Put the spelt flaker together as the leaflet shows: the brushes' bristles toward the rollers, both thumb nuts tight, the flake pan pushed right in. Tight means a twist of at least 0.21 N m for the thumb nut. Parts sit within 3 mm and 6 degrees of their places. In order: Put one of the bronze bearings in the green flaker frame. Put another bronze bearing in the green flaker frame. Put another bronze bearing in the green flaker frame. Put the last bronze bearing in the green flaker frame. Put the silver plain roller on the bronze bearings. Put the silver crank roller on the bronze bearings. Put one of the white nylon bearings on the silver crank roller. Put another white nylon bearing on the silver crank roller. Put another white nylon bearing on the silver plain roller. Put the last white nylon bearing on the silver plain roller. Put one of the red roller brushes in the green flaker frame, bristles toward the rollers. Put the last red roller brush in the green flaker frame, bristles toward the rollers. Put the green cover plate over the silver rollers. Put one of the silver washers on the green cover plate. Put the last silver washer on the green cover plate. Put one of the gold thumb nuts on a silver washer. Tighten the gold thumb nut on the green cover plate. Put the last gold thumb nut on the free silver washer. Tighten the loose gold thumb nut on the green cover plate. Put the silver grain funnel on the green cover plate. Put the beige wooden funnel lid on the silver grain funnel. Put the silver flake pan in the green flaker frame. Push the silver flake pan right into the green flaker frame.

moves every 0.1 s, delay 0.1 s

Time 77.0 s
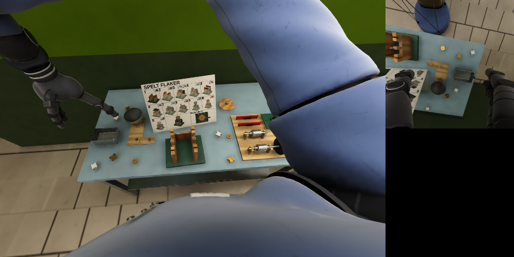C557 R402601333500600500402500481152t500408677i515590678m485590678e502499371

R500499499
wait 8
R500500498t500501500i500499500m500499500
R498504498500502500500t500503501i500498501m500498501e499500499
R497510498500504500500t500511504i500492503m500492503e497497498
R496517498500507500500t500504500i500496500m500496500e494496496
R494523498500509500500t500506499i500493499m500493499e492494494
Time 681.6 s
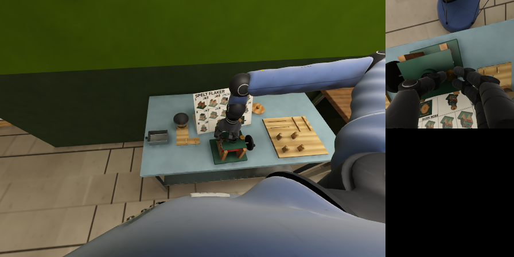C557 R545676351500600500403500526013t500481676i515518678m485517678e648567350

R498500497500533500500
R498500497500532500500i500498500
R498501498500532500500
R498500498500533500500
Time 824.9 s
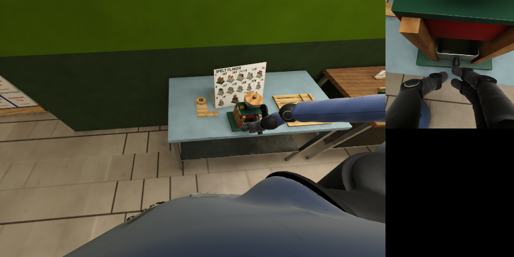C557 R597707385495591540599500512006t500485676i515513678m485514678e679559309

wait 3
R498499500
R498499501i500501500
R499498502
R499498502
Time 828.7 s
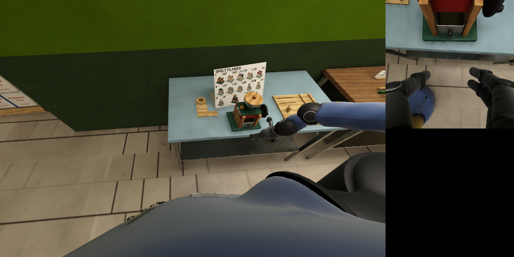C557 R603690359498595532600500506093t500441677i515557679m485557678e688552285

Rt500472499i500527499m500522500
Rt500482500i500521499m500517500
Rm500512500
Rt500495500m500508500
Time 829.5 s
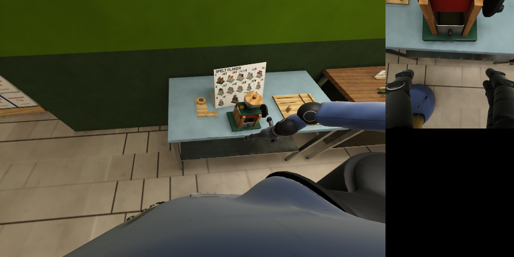C557 R603690359498595532600500506152t500407677i515591678m485590678e688552285

hold
hold
hold
hold
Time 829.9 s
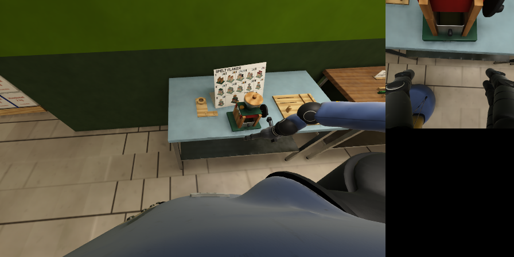C557 R603690359498595532600500506152t500408677i515591678m485590678e688552285

hold
hold
hold
hold
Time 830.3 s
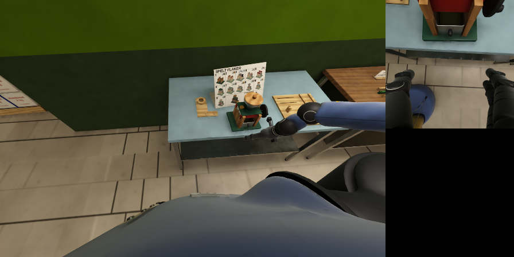C557 R603690359498595532600500506152t500408677i515591678m485590678e688552285

done
